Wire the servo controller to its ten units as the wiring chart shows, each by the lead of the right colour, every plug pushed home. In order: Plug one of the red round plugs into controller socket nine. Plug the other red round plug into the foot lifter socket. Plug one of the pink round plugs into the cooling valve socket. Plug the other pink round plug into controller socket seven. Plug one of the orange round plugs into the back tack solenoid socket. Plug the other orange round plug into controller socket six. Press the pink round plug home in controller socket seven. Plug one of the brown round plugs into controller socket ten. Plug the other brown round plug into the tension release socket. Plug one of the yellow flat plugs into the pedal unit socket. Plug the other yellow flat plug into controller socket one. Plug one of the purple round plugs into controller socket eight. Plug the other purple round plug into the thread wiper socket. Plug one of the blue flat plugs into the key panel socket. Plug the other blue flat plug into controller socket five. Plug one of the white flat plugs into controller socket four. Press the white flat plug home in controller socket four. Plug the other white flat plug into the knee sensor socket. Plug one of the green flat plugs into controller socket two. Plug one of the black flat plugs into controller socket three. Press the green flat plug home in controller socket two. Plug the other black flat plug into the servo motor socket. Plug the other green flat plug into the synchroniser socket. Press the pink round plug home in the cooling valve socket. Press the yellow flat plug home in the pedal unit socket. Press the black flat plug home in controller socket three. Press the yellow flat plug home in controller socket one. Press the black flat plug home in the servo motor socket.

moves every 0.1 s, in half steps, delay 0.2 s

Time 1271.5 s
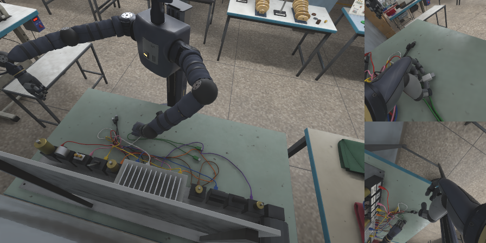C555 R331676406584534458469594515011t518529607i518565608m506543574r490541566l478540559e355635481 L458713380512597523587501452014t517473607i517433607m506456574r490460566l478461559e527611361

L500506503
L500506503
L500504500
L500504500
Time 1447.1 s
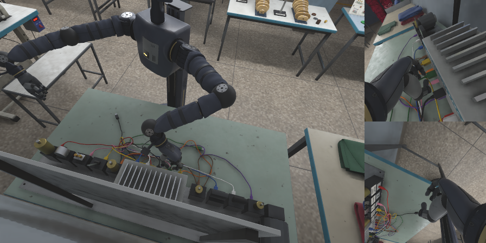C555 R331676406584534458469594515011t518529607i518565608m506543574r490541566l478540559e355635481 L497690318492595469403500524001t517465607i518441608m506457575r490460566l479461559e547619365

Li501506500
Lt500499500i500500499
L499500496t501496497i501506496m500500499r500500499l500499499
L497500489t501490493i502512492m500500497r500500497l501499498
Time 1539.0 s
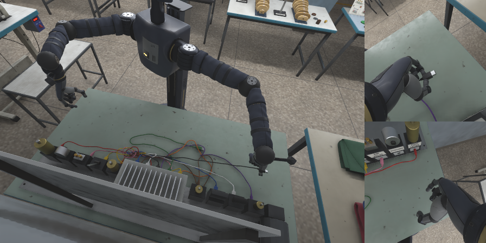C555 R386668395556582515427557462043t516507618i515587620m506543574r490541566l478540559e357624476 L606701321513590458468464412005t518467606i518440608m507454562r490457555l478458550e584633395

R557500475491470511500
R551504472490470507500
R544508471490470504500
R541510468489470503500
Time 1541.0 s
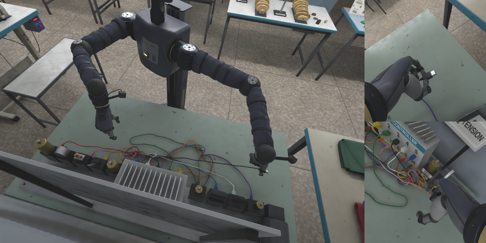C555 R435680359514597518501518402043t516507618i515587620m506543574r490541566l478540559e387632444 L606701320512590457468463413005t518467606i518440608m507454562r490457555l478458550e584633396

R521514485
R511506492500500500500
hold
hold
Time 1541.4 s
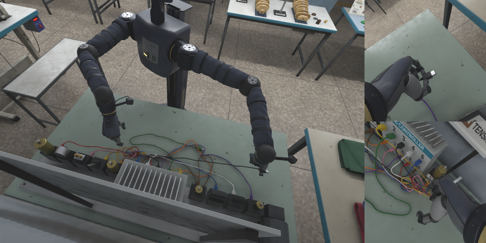C555 R440683355514598517502517402043t516507618i515587620m506543574r490541566l478540559e393633441 L606701320512590457468463413005t518467606i518440608m507454562r490457555l478458550e584633396

hold
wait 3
R500502500
R500504500
R500506500
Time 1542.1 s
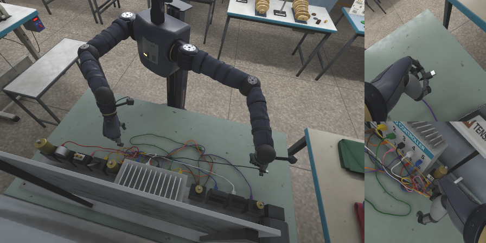C555 R440683355514598517501517402043t516507618i515587620m506543574r490541566l478540559e393633441 L606701320512590457468463413005t518467606i518440608m507454562r490457555l478458550e584633396

R501508499
R501510499
R501510499
R501510499
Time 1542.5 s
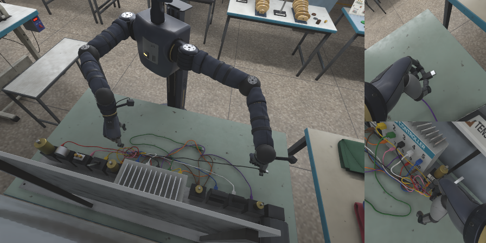C555 R440685354514597518501518402043t516507618i515587620m506543574r490541566l478540559e393634440 L606701320512590457468463413005t518467606i518440608m507454562r490457555l478458550e584633396

R501510499
R501510499
R501510499
R501512499
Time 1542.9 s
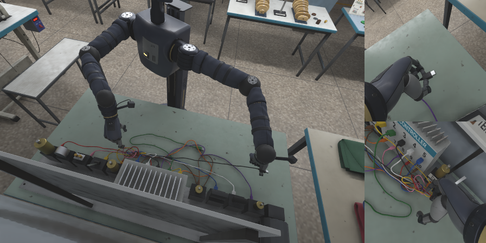C555 R440687354514598518502517402043t516507618i515587620m506543574r490541566l478540559e394635440 L606701320512590457468463413005t518467606i518440608m507454562r490457555l478458550e584633396

R501512499
R501510499
R501508499
R501510499
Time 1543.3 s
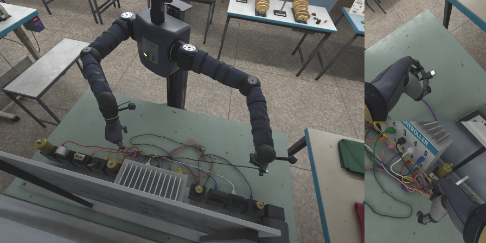C555 R441690354514597518501518402043t516507618i515587620m506543574r490541566l478540559e395637440 L606701320512590457468463413005t518467606i518440608m507454562r490457555l478458550e584633396

R501512499
R501512499
R500512500
R500510500
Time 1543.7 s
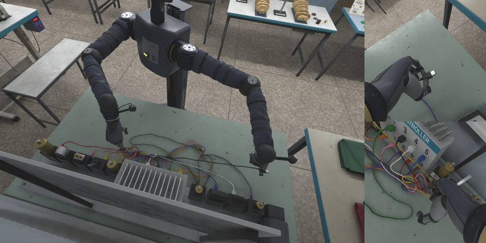C555 R441692353514597518501518402043t516507618i515587620m506543574r490541566l478540559e395638440 L606701320512590457468463413005t518467606i518440608m507454562r490457555l478458550e584633396

R499510501
R499512501
R499512501
R500510500
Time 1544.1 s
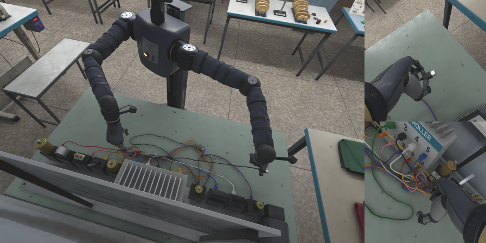C555 R441694353514597518502517402043t516507618i515587620m506543574r490541566l478540559e395639440 L606701320512590457468463413005t518467606i518440608m507454562r490457555l478458550e584633396

R500508500
R500510500
R500510500
R500508500
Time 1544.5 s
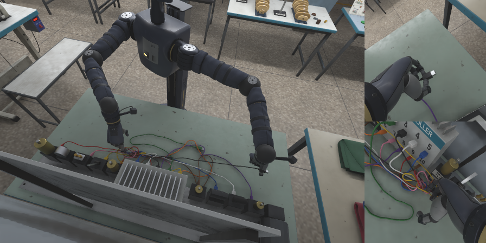C555 R441697353514598518501517402043t516507618i515587620m506543574r490541566l478540559e396640440 L606701320512590457468463413005t518467606i518440608m507454562r490457555l478458550e584633396

R500506500
hold
R500502500i499500499
hold
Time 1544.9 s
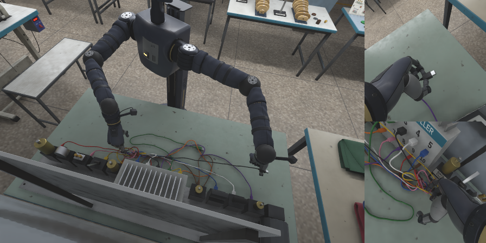C555 R441698353514598517501517402043t516507618i516587620m506543574r490541566l478540559e396641440 L606701320512590457468463413005t518467606i518440608m507454562r490457555l478458550e584633396

hold
Ri500499500
hold
R500502503
R501502504
R500502506
R500502506i500500501
R500504508
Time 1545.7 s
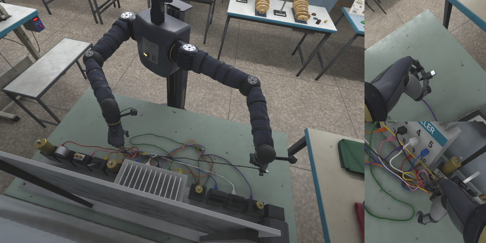C555 R441699353514598517502517402043t516507618i515586619m506543574r490541566l478540559e395641440 L606701320512590457468463413005t518467606i518440608m507454562r490457555l478458550e584633396

R503504511
R503504511
R504502510
R507502510
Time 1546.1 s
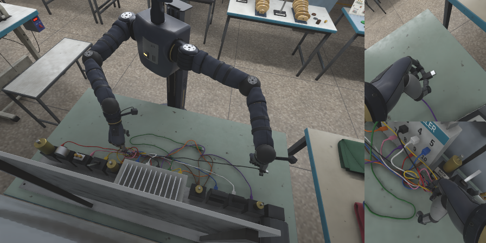C555 R441699355514598517501517402043t516507618i515586620m506543574r490541566l478540559e394642441 L606701320512590457468463413005t518467606i518440608m507454562r490457555l478458550e584633396

R507500510
R506498509
R506498509
R507500510
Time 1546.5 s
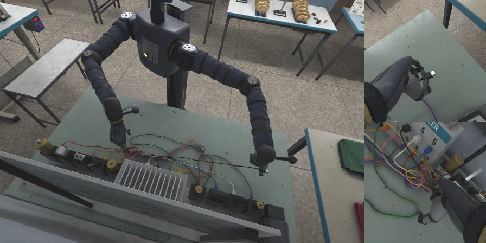C555 R443700357514598517501517402043t516507618i515586620m506543574r490541566l478540559e393641441 L606701320512590457468463413005t518467606i518440608m507454562r490457555l478458550e584633396

R507500510i500500499
R508498509
R508498509
R508500509i501499500
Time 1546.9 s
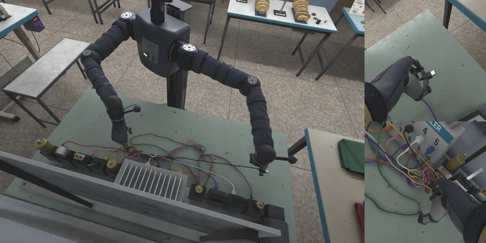C555 R444699359514598517501517402043t516507618i515587619m506543574r490541566l478540559e392641442 L606701320512590457468463413005t518467606i518440608m507454562r490457555l478458550e584633396

R508500509
R510498507
R511498506
R511498506
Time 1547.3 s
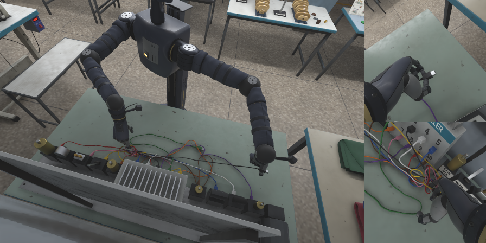C555 R446699361514598517501517402043t516507618i515587619m506543574r490541566l478540559e391641442 L606701320512590457468463413005t518467606i518440608m507454562r490457555l478458550e584633396

R511498506
R511498506i501499501
R513498504
R513498504i501498501
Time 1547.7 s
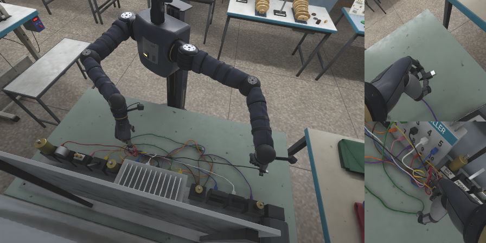C555 R448699361514597517501517402043t516507618i515587619m506543574r490541566l478540559e392641442 L606701320512590457468463413005t518467606i518440608m507454562r490457555l478458550e584633396

R513498504
R513498504
R513498501
R513498501
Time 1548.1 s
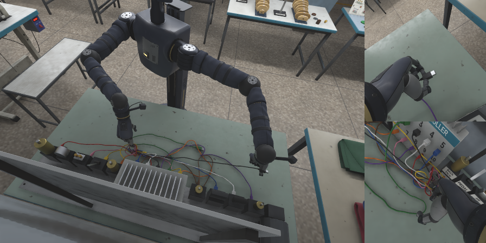C555 R450699362514597517501517402043t516507618i515586620m506543574r490541566l478540559e393640441 L606701320512590457468463413005t518467606i518440608m507454562r490457555l478458550e584633396

R513498499
R513496499i501499499
R513496499
R513496499
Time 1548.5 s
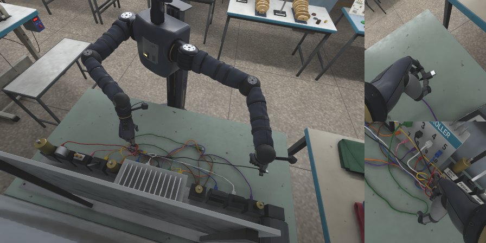C555 R452699362514597518501518402043t516507618i515586620m506543574r490541566l478540559e394640440 L606701320512590457468463413005t518467606i518440608m507454562r490457555l478458550e584633396

R511498497
R511498497
hold
Ri501499501
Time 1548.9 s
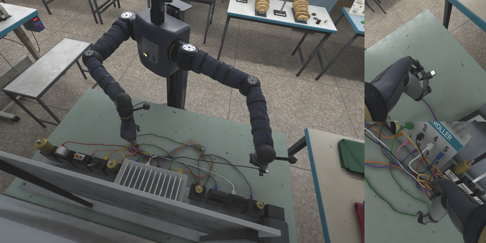C555 R454698361514597518501518402043t516507618i515586619m506543574r490541566l478540559e396640440 L606701320512590457468463413005t518467606i518440608m507454562r490457555l478458550e584633396

R504500501
hold
hold
hold
Ri502500500 Lt499495497i501509495m500501501l500501501
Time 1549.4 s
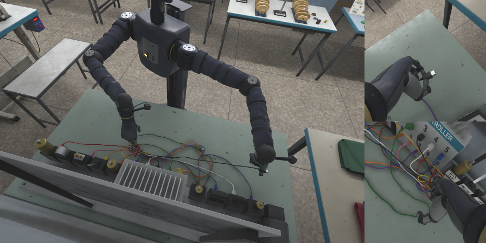C555 R455698361514597518501518402043t516507618i515586620m506543574r490541566l478540559e396640439 L606701320512590457468463413005t518467606i518440608m507454562r490457555l478458550e584633396

R504498499 L504498501
L506498500i502509495
R506498497 L506498500499500501500t500494497
R504500496 L507498499
R506500494 L510498499497498500500
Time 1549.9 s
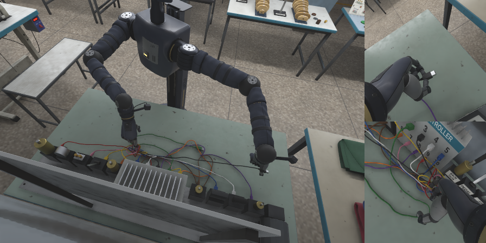C555 R455698361514597518501518402043t516507618i515586619m506543574r490541566l478540559e397640439 L606701320512590457468463413005t517467606i518440608m507455563r490457555l478458551e584633396

R506498494 L509498497497498500500
R507498496 L509498497
R507498496 L509498497499500501500
R507498496499496501500 L507498499
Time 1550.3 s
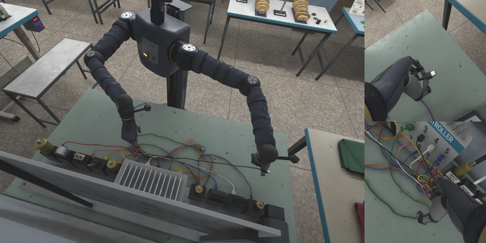C555 R455698360514597518501518402043t516507618i515586619m506543574r490541566l478540559e398640439 L608700320512589456469461413005t517467606i518440608m507455563r490457555l478458551e584633396

R506498497 L506498500497500500500
R504498496 L504498499
L503500500499500501500
R506498497
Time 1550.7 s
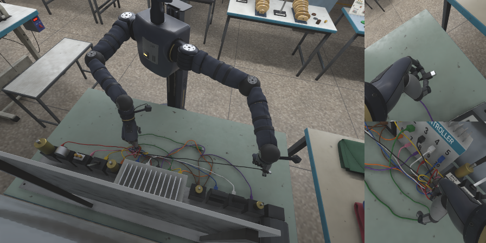C555 R456698359513598517502517402043t516507618i515586619m506543574r490541566l478540559e399640438 L609700319512588454469460414005t517467606i518440608m507455563r490457555l478458551e585633396

hold
hold
hold
hold
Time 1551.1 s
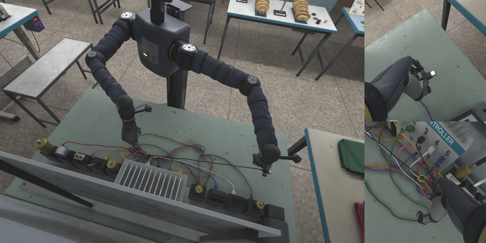C555 R456698358513598517502517402043t516507618i515586619m506543574r490541566l478540559e400640438 L609700319511588454469459414005t517467606i518440608m507455563r490457555l478458551e585633396

hold
L504500501
hold
hold
hold
Ri501501500
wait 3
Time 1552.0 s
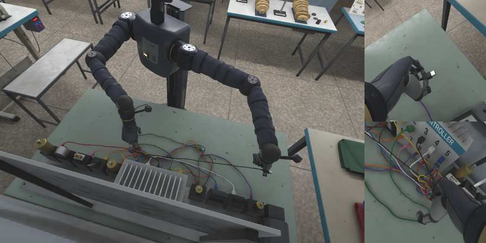C555 R456698358513598517502517402043t516507618i515586619m506543574r490541566l478540559e400640438 L609700319511588454469459414005t517467606i518440608m507455563r490457555l478458551e585633396

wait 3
L503500500
L506500500
L506500500
L506500500499502501500
L507500499
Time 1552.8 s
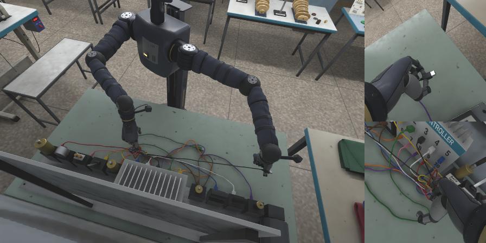C555 R456698358513598517502517402043t516507618i515587619m506543574r490541566l478540559e400640438 L610700319511588454469459414005t517467606i518440608m507455563r490457555l478458551e585633396

L508498500t501493496
L507500499497500500500t501491494i502511493
L507500499t502489494i503513492
L508500500t502486492i503515490
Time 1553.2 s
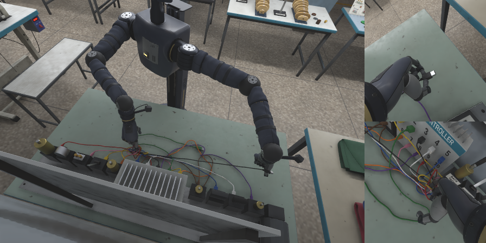C555 R456698358513598517502517402043t516507618i515587619m506543574r490541566l478540559e400640438 L611700319510588453469458415005t517467606i518440608m507455563r490457555l478458551e585633396

Ri501499500 L508500500t502485491i501517489
Ri501499501 L510500499t502483490i500518488
L510500499499500501500
L508500500t503483490
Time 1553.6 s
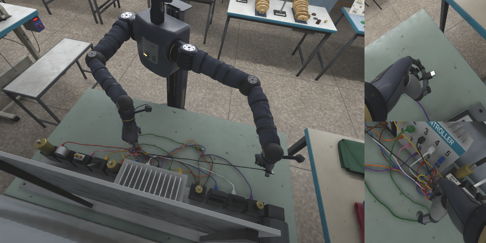C555 R456698358513598517502517402043t516507618i515586619m506543574r490541566l478540559e400640438 L612699318510587453469458415005t517467606i520440607m507455563r490457555l478458551e585633396

L508500500
Ri501500500 L508500500499502501500e501508501
L508500500
L511500500
